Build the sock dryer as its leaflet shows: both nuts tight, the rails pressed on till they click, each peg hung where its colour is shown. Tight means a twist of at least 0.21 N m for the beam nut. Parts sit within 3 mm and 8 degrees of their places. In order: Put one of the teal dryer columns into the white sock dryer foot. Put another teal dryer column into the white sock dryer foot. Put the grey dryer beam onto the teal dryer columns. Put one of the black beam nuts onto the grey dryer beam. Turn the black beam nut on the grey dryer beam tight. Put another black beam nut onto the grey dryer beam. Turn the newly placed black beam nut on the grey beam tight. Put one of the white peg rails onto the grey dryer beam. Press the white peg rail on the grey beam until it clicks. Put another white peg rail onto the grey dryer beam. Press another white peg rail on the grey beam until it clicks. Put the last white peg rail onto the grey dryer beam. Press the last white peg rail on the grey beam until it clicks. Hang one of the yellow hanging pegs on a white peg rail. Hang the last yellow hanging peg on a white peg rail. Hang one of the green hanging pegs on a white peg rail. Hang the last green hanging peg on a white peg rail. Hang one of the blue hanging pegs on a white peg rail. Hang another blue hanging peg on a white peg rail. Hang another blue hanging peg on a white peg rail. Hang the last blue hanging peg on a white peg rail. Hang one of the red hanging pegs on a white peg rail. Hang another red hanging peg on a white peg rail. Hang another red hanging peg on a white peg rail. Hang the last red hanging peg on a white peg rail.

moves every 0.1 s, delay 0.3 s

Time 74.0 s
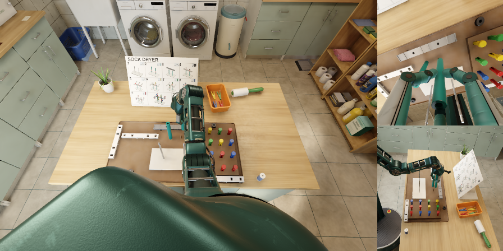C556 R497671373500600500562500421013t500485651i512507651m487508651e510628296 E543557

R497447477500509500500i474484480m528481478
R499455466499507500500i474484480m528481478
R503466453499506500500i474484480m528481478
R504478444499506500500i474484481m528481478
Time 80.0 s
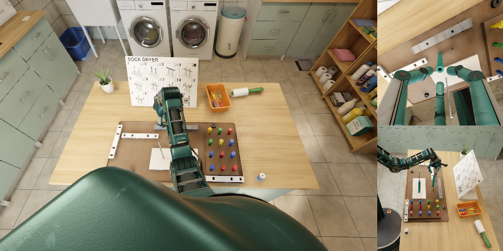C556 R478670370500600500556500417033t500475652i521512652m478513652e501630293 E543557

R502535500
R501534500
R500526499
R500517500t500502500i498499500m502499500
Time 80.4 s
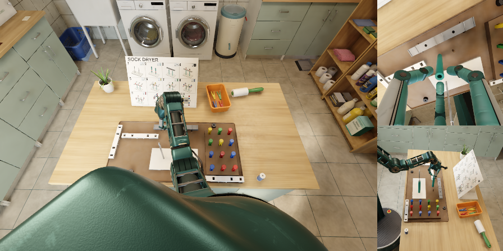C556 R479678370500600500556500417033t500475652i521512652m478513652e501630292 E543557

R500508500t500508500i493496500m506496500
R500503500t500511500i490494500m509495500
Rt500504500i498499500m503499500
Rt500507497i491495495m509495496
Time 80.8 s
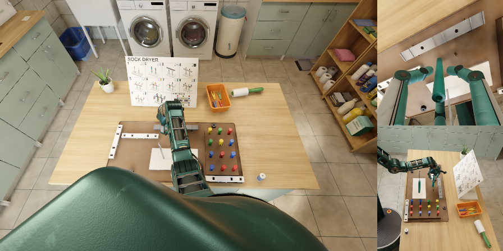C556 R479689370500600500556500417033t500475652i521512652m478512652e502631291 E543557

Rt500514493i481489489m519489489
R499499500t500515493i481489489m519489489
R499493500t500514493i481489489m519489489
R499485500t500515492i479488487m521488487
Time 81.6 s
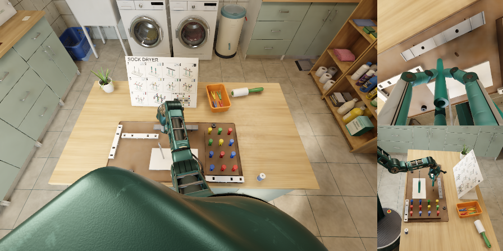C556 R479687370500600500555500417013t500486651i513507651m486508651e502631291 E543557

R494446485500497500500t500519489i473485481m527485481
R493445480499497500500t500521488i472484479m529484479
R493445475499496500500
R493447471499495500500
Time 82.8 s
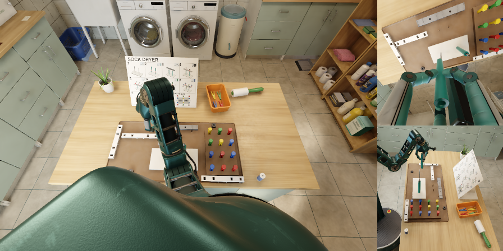C556 R472638341500600501567501426013t500486651i513507651m486508651e496632288 E543557

R500501500499500500500
R500500500
hold
hold
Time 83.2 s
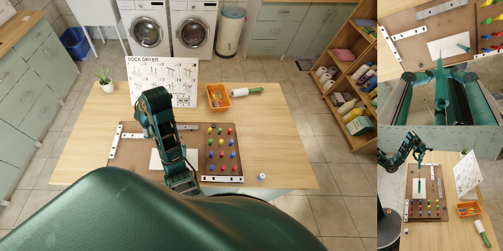C556 R471641337500600501569500428013t500486651i513507651m486508651e497634285 E543557

R501500502500500499500
R501501504499500498500
R501503503
R502506501500500499500
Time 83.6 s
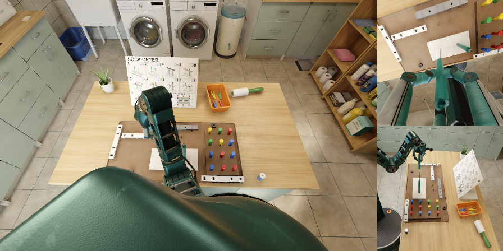C556 R471641337500600500569500427013t500486651i513507651m486508651e497634285 E543557

R502510500
R501511499i471485479m529484479
R501507499
hold
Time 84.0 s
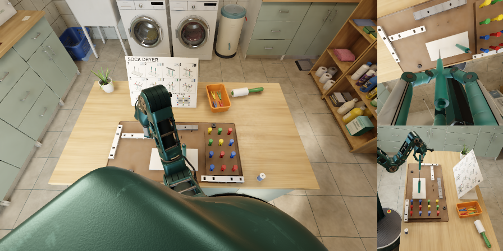C556 R471643338502600499569498428013t500486651i513507651m486508651e497634284 E543557

Ri471485479m529484479
R500500500i471485479m529484479
R500502500i471485479m529484479
R500508500i471485479m529484479
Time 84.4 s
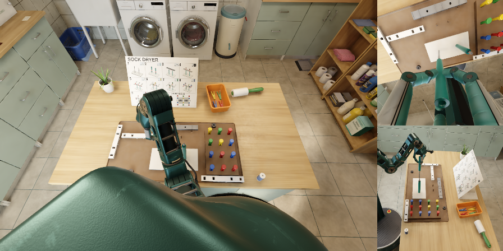C556 R472645338502600499569498427013t500486651i513507651m486508651e497635283 E543557

R500517499t500520488i471485479m529485479
R501531499i471485479m529485479
R501545499i471485479m529485479
R501555500i471485479m529485479
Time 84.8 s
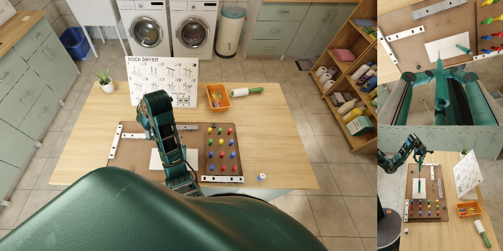C556 R472647338502600499569498427013t500486651i513507651m486508651e498636282 E543557

R500558501i471485479m529485479
R500556500i471485479m529485479
R500549500i471485479m529485479
R501535500i471485479m529485479
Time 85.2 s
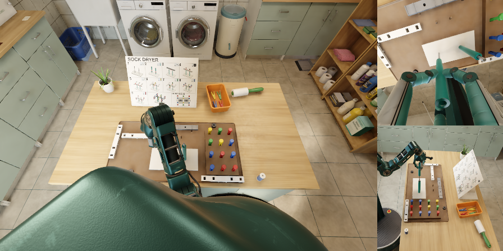C556 R472664338502600499569498428013t500486651i513507651m486508651e501641273 E543557

R501522500t500516491i477488485m523488485
R501511500t500505497i492496496m508496496
Rt500499500i501500500m499500500
R501495500t500499500
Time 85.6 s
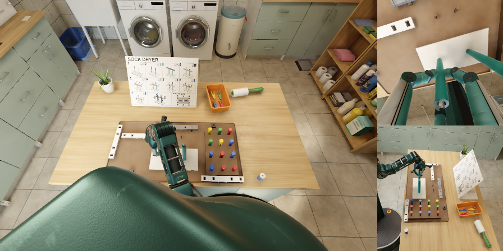C556 R471685338502600499569497427013t500486651i513507651m486508651e503644266 E543557

R501486501t500499500i501501500m499501500
R500471501t500499500i502501500m499501500
R500459501t500495500i506503500m496503500
R500453501t500492500i506504500m494503500
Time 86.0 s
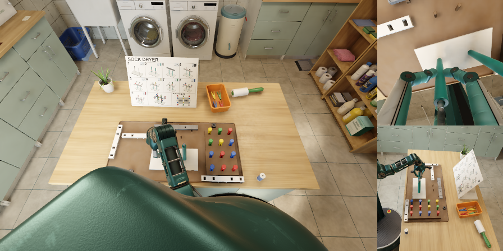C556 R472686338502600499569498427017t500484651i514508652m484509652e504644265 E543557

R501455502t500496500i503502500m497502500
R503461508500499500500t500493501i506503501m495503501
R506468516499497500500t500490501i509505501m491505501
R510477531499496500500t500487501i512507501m489506501
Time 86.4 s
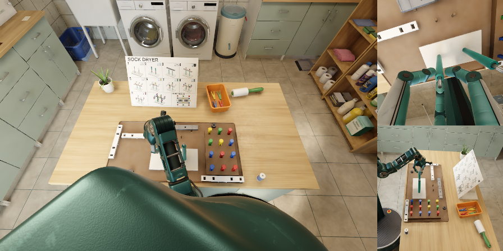C556 R472671339502600500569498427026t500479652i518511652m481511652e502642270 E543557

R514484545500496501500m492505500
R515496554500495501500
R515505557500494501500
R515513557501492501500
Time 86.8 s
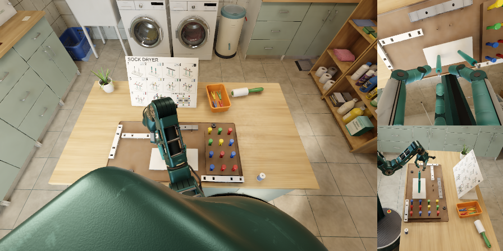C556 R475657348502600500572498430051t500466653i529517653m471517653e501635286 E543557

R515517554501491501500
R514519548501491501500
R513518542502491501500
R511515531502493500500
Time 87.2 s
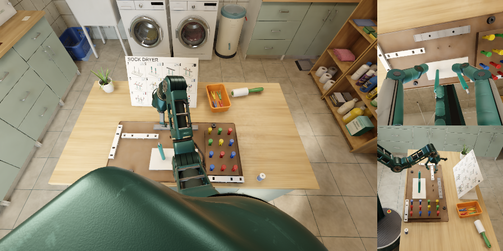C556 R481659371501600499578499438057t500463653i532518653m468518653e504622302 E543557

R507511520502496500500
R503507510501498500500
hold
R500500500
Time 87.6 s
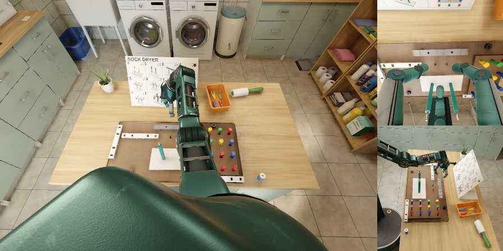C556 R486665386500600499584499446057t500463653i532518653m468518653e506612311 E543557

hold
hold
R500503500e500505499
R500509500e500511499
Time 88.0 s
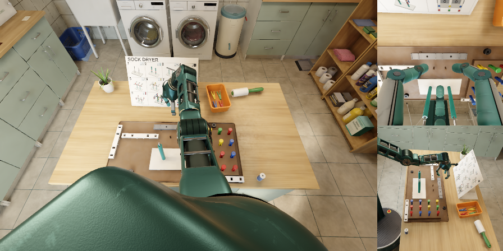C556 R487667389500600500585500448057t500463653i532518653m468518653e507608314 E543557

R500516500e500517499
R500522500e500521500
R500527500e500523500
R500528500e500523500
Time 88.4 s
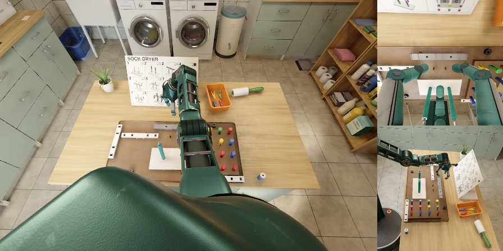C556 R487667388500600500585500448057t500463653i532518653m468518653e506608313 E543557

R500526500e500523500
R500522500e500523500
R500522500e500523499
R500523500e500523499
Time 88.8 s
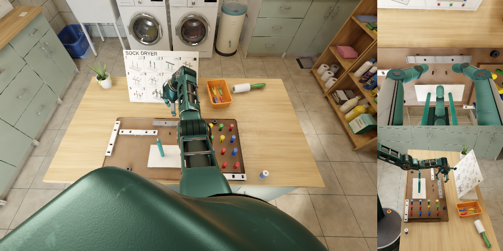C556 R487668388500600500585500448057t500463653i532518653m468518653e506608314 E543557

R500524500e500523499
R500522500e500523499
R500522500e500523499
R500521500e500523499
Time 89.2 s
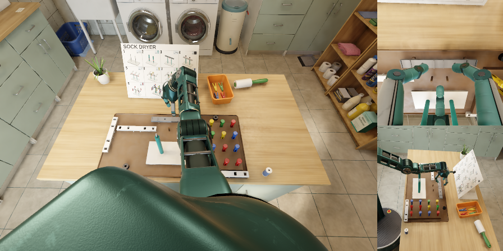C556 R487669389500600500585500448057t500463653i532518653m468518653e506608314 E543557

R500518500e500523499
R500511500e500518499
hold
hold
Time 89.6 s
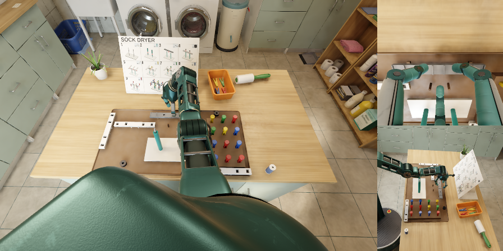C556 R487668388500600500585500448057t500463653i532518653m468518653e506609314 E543557

hold
hold
R500501500
R500502500
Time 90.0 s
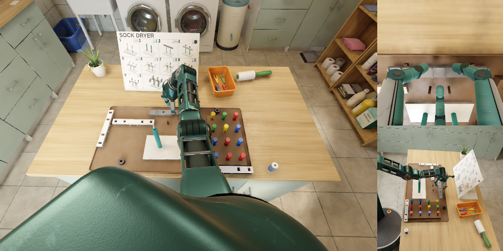C556 R487667389500600500585500448057t500463653i532518653m468518653e506608314 E543557

R499505500
R499509499
R499513499
R499515499
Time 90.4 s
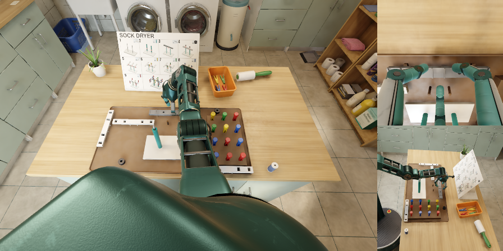C556 R487668388500600500585500448057t500463653i532518653m468518653e506608314 E543557

R499513500
R500510500
R500506500
hold
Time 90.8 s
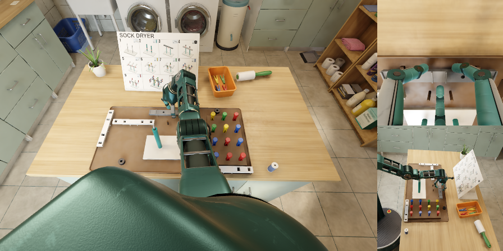C556 R486673388500600500585500448057t500463653i532518653m468518653e506608314 E543557

hold
Rt500501500i499499500m501500500
Rt500507500i494497500m506497500
Rt500512500i489494500m510494500
Rt500511500i490494500m511494500
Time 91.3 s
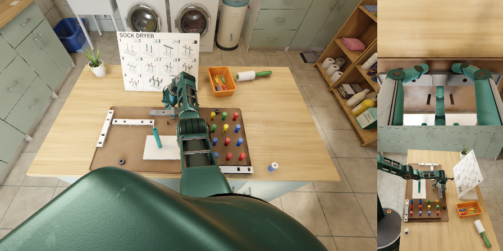C556 R486675388500600500585500448057t500463653i532518653m468518653e506607314 E543557

Rt500504498i495497498m505497498
Rt500505497i493496496m508495496
Rt500505497i493496496m509495496
R499498500t500506498i493496497m510494496
